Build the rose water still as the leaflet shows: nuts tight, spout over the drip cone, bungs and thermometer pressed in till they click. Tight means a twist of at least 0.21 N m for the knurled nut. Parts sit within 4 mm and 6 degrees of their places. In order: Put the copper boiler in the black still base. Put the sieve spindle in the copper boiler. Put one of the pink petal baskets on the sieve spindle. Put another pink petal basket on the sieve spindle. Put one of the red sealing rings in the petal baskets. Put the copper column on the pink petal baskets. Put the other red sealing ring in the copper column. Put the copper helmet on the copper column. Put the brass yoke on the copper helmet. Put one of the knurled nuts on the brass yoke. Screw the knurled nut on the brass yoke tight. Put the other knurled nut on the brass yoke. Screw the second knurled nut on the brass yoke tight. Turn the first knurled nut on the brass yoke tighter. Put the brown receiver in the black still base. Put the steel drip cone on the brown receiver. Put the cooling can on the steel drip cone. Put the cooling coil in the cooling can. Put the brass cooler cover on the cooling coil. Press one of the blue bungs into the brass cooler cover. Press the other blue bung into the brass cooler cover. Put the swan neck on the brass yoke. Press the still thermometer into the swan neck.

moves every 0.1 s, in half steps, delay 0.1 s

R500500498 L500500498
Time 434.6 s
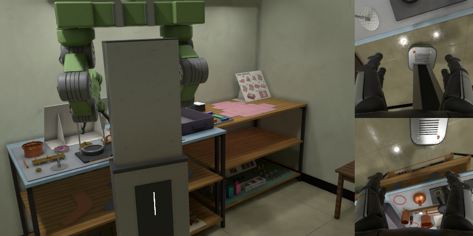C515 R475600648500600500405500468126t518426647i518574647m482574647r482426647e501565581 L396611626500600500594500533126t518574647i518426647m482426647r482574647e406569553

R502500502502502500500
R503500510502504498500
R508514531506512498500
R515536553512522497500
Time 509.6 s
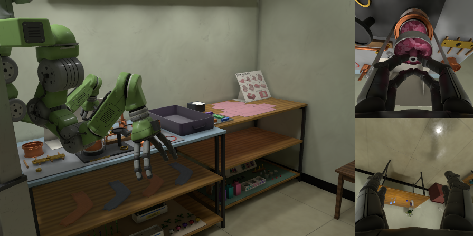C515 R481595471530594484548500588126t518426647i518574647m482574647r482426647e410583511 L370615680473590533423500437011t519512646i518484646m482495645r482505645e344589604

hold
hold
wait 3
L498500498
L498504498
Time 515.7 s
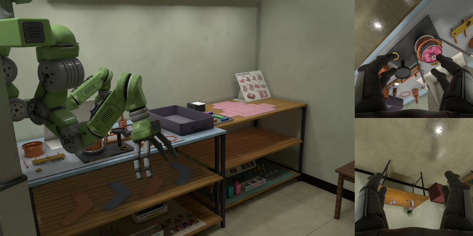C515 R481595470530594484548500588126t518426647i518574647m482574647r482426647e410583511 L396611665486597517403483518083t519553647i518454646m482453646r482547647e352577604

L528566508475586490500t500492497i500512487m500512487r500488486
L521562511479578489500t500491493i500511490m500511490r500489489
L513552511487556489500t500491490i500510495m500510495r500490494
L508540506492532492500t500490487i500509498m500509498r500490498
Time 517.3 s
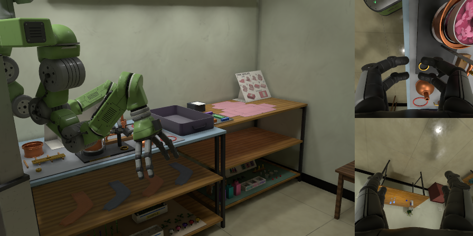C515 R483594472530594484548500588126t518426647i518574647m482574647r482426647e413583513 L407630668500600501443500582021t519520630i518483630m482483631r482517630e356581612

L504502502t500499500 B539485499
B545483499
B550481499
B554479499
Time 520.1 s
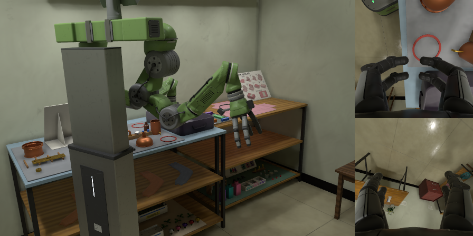C515 R563595527530594483549500587126t518426647i518574647m482574647r482426647e492583568 L486640725500600500444500583020t519518630i518482630m482482630r482518631e435585668

L500568498
L502534498
hold
hold
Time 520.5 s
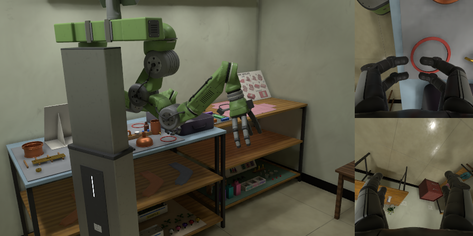C515 R563595527530594483549500587126t518426647i518574647m482574647r482426647e492583568 L486655725499600500444500583020t519518630i518482630m482482630r482518631e435589668

R496498498
hold
hold
hold
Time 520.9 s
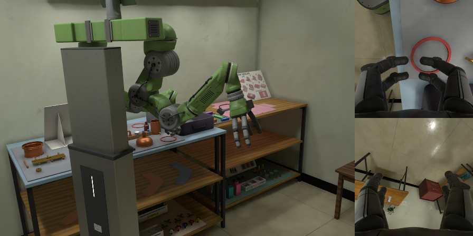C515 R563595527530594483549500587126t518426647i518574647m482574647r482426647e492583568 L486655725500600500444500583020t519518630i518482630m482482630r482518631e435590668

L496518496
L496536492498500500500
L496548492
L498544498
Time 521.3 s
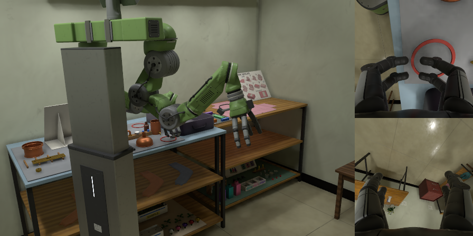C515 R563595527530594483549500587126t518426647i518574647m482574647r482426647e492583568 L486660724500600499444500583020t519518630i518482630m482482630r482518631e434591667

L498530498
hold
hold
hold
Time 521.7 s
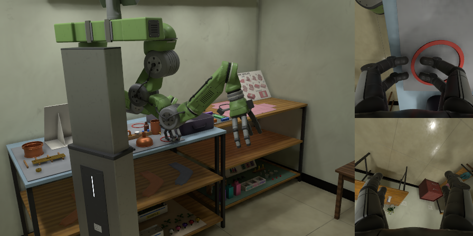C515 R563595527530594483549500587126t518426647i518574647m482574647r482426647e492583568 L486665724500600499444500583020t519518630i518482630m482482630r482518631e435591668

hold
L498500500
L498502500
L498502500
L498502500
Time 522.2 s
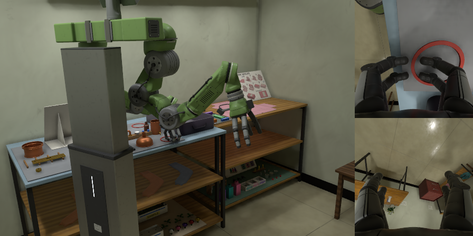C515 R563595527530594483549500587126t518426647i518574647m482574647r482426647e492583568 L486666724500600499444500583020t519518630i518482630m482482630r482518631e435591668

hold
hold
Lt500497500i500502500m500503500r500497500
Lt500495500i500504500m500505500r500495500
hold
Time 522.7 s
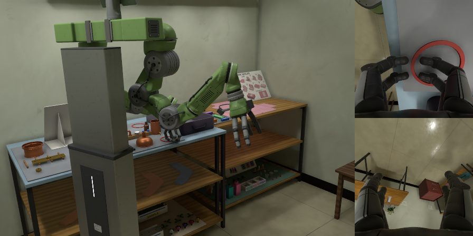C515 R563595527530594483549500587126t518426647i518574647m482574647r482426647e492583568 L486666724500600500444500583018t519517630i518483630m482483630r482517630e435591668

Lt500496500i500504500m500505500r500495500
Li500504500m500505500r500495500
L498500498t500497500i500504500m500505500r500495500
Lt500497500i500504500m500505500r500495500
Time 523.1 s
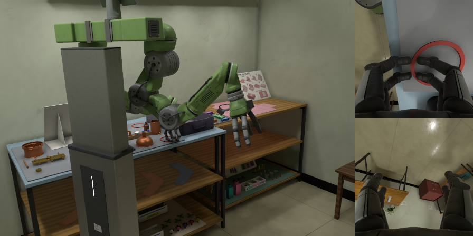C515 R563595527530594483549500587126t518426647i518574647m482574647r482426647e492583568 L486666724500600500444500583008t519512630i518488630m482489630r482511630e435591668

L498502498t500496500i500504500m500505500r500495500
Lt500496500i500504500m500499500r500501500
Lt500501500i500502500m500500499
L496502500t500499498i500503498m500504497r500496497
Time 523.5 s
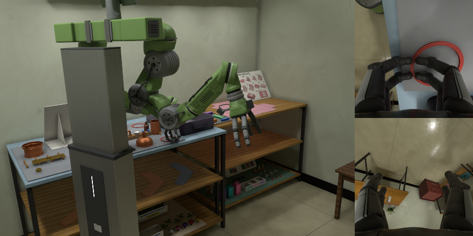C515 R563595527530594483549500587126t518426647i518574647m482574647r482426647e492583568 L486666724500600500444500583003t519509631i518490631m482490631r482510631e435591668

Lt500498498i500505497m500507497r500493497
hold
hold
L498502498m500506497r500494497
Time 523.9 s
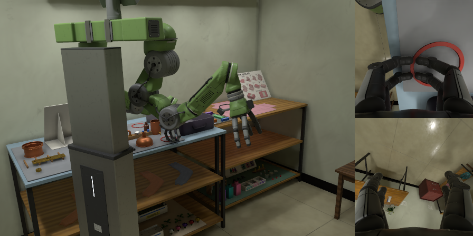C515 R563595527530594483549500587126t518426647i518574647m482574647r482426647e492583568 L486666724500600500444500583003t519510630i518491630m482491631r482510631e435591668

hold
hold
L498478500
L496452500
L498414500
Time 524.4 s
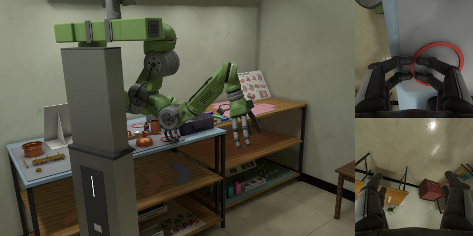C515 R563595527530594483549500587126t518426647i518574647m482574647r482426647e492583568 L486665724500600499444500583003t519510630i518491630m482491631r482510631e435591668

L492390494
L481380485
L464390472502500500500
L439406456
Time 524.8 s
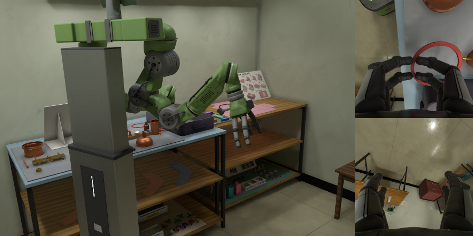C515 R563595527530594483549500587126t518426647i518574647m482574647r482426647e492583568 L484645723501600500444500583003t519510630i518491630m482491630r482510631e433589665

L415420447502500498500
L403436442502500498500
L399448446502500500500
L390460471500500500500
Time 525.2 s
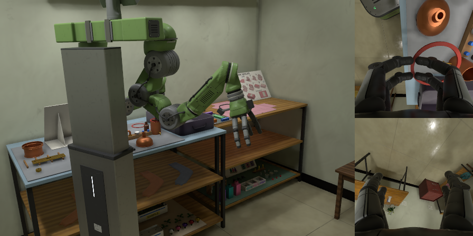C515 R563595527530594483549500587126t518426647i518574647m482574647r482426647e492583568 L469628713503600504444499583002t519510630i518492630m482491630r482509630e421590654

L378470503
L372478530
L373484548
L372488556
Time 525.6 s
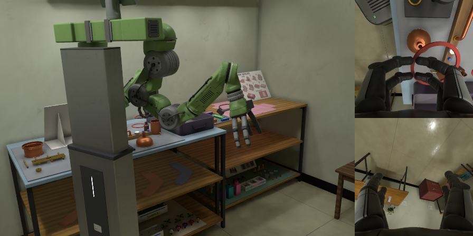C515 R563595527530594483549500587126t518426647i518574647m482574647r482426647e492583568 L445621711504600504444499583002t519510630i518492630m482491630r482509630e409587646

L372492560500500504500
L378496569500500506500
L383498577498498504500
L387498581498496504500
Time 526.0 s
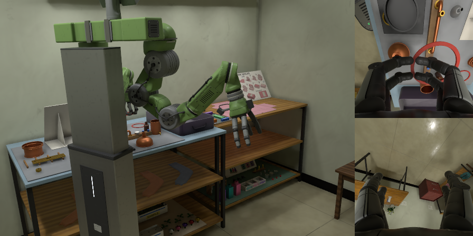C515 R563595527530594483549500587126t518426647i518574647m482574647r482426647e492583568 L420619724503600503444499583002t519510630i518492630m482491630r482509631e405583651

L385494577500490504500
L382494565500476504500
L379494547500458502500
L389498517500436502500
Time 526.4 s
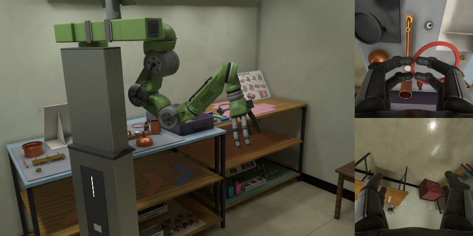C515 R563595527530594483549500587126t518426647i518574647m482574647r482426647e492583568 L397619739502600501437500578002t519510631i518492630m482491630r482509631e399579665

L404500492500418504500
L426504466500404504500
L445506447500396502500
L462508430500390500500
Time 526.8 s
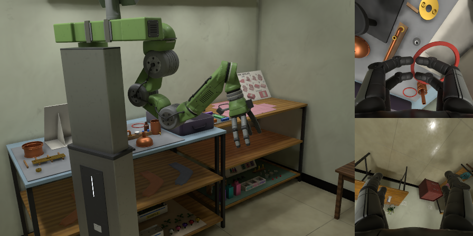C515 R562594527530594483549500587126t518426647i518574647m482574647r482426647e492583568 L377619739500600500406500534002t518510631i518492630m482491630r482510631e392581667

L473506422500390500500
L483504417498390500500
L489504415498390500500
L493508415498390500500
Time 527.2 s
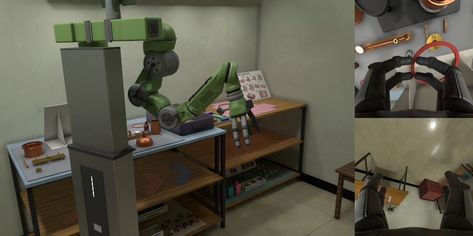C515 R563595527530594483549500587126t518426647i518574647m482574647r482426647e492583568 L371621724500600501409500458002t518510631i518492630m482491630r482510631e392587655

L493512413498390500500
L493510413498390500500
L491508413498390498500
L489506417498394498500
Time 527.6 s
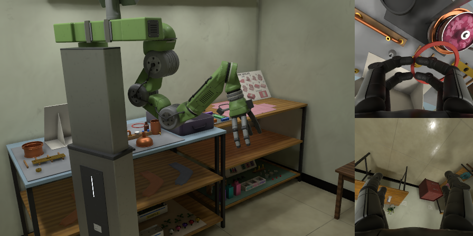C515 R563595527530594483549500587126t518426647i518574647m482574647r482426647e492583568 L370622706500600501466501406003t518510631i518492630m482491630r482510631e396589639

L491510421498400500500
L492518437498420500500
L495528456498442500500t500496497i500503498m500506496r500494497
L495538476498470500500
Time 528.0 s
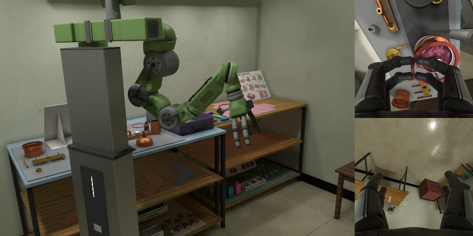C515 R563595527530594483549500587126t518426647i518574647m482574647r482426647e492583568 L368624691500600501534501406003t518510631i518492630m482491630r482510631e402591627

L497540490
L496528498498500500500t500497498i500502500m500506497r500495498
Lt500498498m500505497r500496498
hold
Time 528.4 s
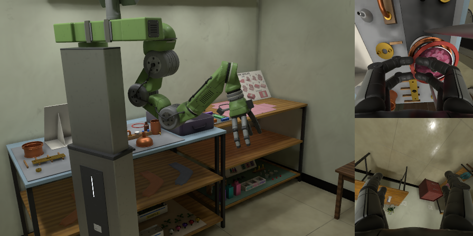C515 R563595527530594483549500587126t518426647i518574647m482574647r482426647e492583568 L368631688500600500546500411003t518510630i518491630m482491630r482510631e403596625

hold
hold
hold
hold
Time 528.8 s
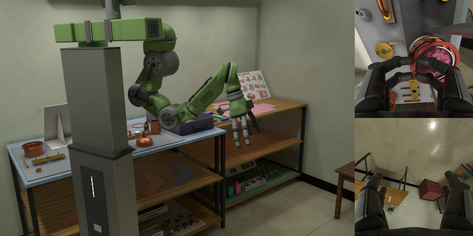C515 R563595527530594483549500587126t518426647i518574647m482574647r482426647e492583568 L368632687500600500546500411003t518510630i518491630m482491631r482510631e403596625

hold
hold
L500500500
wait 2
L500502502494500498500
L498502504486500495500
L498500504482500495500
L498500504484500497500
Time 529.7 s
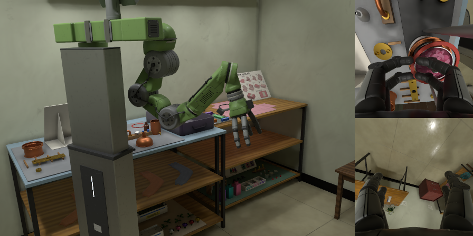C515 R563595527530594483549500587126t518426647i518574647m482574647r482426647e492583568 L368632688501600496546495411003t518510630i518491630m482491631r482510631e402594627

L498500502
hold
L500498498500500500500
hold
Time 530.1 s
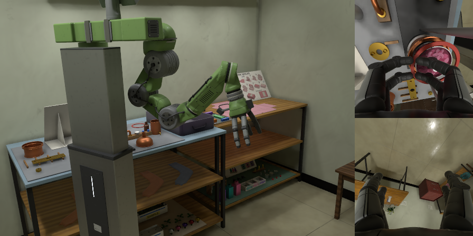C515 R563595527530594483549500587126t518426647i518574647m482574647r482426647e492583568 L367632688503599488546488412003t518510630i518491630m482491630r482510631e400590629

hold
hold
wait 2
L498502500
L498504500e500496498
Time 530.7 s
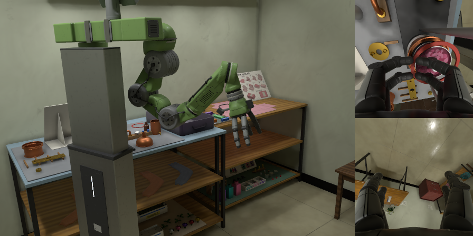C515 R563595527530594483549500587126t518426647i518574647m482574647r482426647e492583568 L367632688503599488546488412003t518510630i518491630m482491630r482510631e400589629

L498506498e502494498
L500508500e502496498
L502508500t500498499i500501499r500495497e500502498
hold
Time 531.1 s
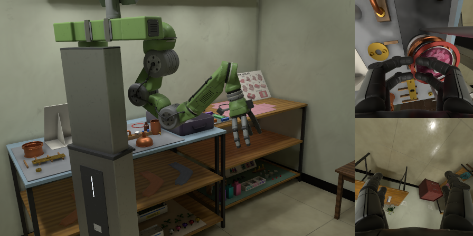C515 R563595527530594483549500587126t518426647i518574647m482574647r482426647e492583568 L367633688503599488546488412003t518510630i518491630m482491630r482510631e400589629

hold
hold
L498500500500498498500t500499500i500501500m500503499r500497499
Lt500501500i500501500m500501500r500499500
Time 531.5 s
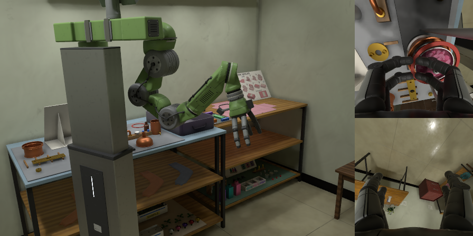C515 R563595527530594483549500587126t518426647i518574647m482574647r482426647e492583568 L368633688503599488546488412003t518510630i518491630m482491630r482510631e401589629

L500500500500500500500i500499500m500499500r500501500
L500500500500502500500t500502500i500498500m500498500r500502500
Lt500503500i500496500m500497500r500503500
L498496500500500500500t500503500i500496500m500496500r500504500
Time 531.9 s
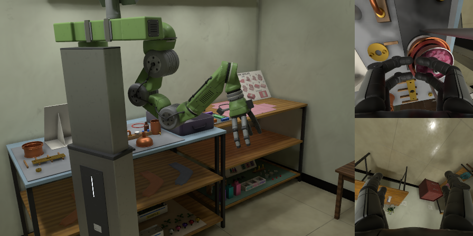C515 R563595527530594483549500587126t518426647i518574647m482574647r482426647e492583568 L368633688504599488546488412005t518511630i518490630m482490631r482511631e400589629

L498482500t500507500i500493500m500493500r500508500
L498468502t500505500i500494500r500506500
L500458502
L502458500
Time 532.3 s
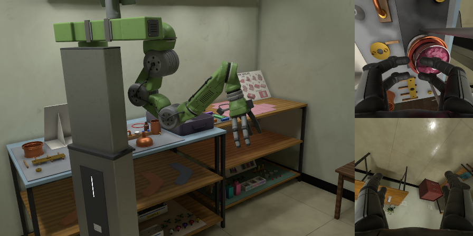C515 R563595527530594483549500587126t518426647i518574647m482574647r482426647e492583568 L367629688503599488546488412018t518518630i518484630m482484631r482517631e400586629

L502472498m500499500
hold
L498500500r500500499
hold
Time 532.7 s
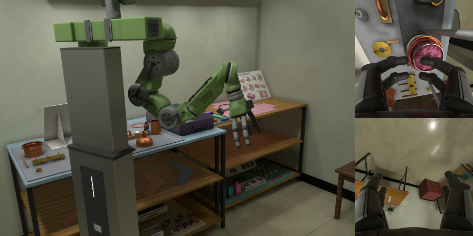C515 R563595527530594483549500587126t518426647i518574647m482574647r482426647e492583568 L368624688503599488546488412020t518518630i518482630m482482631r482518631e400582629

hold
hold
L505502486504512500500t500503500i500497500m500497500r500503500
L510506471510526501500t500508501i500491500m500491500r500508500e523512457
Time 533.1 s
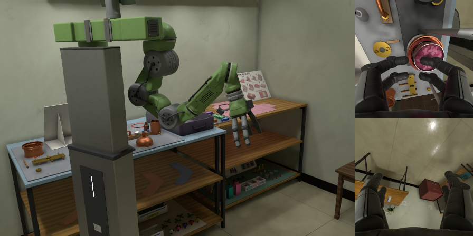C515 R563595527530594483549500587126t518426647i518574647m482574647r482426647e492583568 L368624688503599488545488412020t518518630i518482630m482482631r482518630e400582630

L517510455514540501500t500513501i500486500m500486500r500514500e536514436
L523510449516546501500t500515506i500483508m500483508r500517508
L518512459512538501500t500515512i500482515m500482515r500519515
L511514477506522500500t500516514i500482514m500482514r500518514
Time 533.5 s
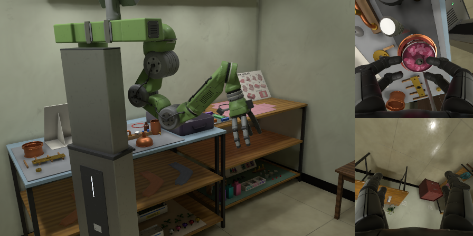C515 R563595527530594483549500587126t518426647i518574647m482574647r482426647e492583568 L371626680500600498519498402050t518533634i518467635m482467635r482533635e407585618

L502512492502508500500t500516510i500482509m500482509r500518509
Lt500517504i500483503m500483503r500517503
Lt500520501i500482501m500482501r500518501
Lt500520500i500482500m500483500r500517500
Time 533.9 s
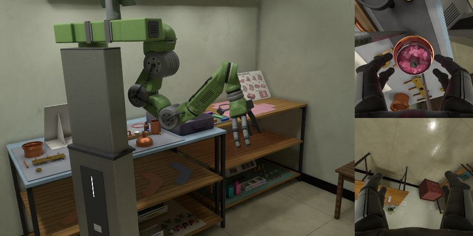C515 R563595527530594483549500587126t518426647i518574647m482574647r482426647e492583568 L372628678500600500513500401093t518554647i518444647m482444647r482556647e409586614

Lt500513500i500488500
hold
Lt500502500
L500504500
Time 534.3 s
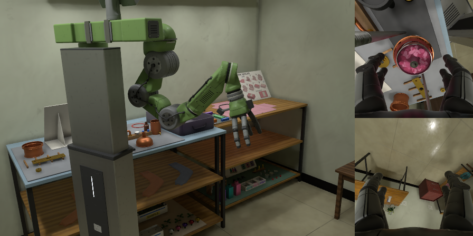C515 R563595527530594483549500587126t518426647i518574647m482574647r482426647e492583568 L372628678500600500513500401124t518570647i518430647m482430647r482570647e409586614

L500518500
L500528502t500499500
L498534502t500499500
L498530500
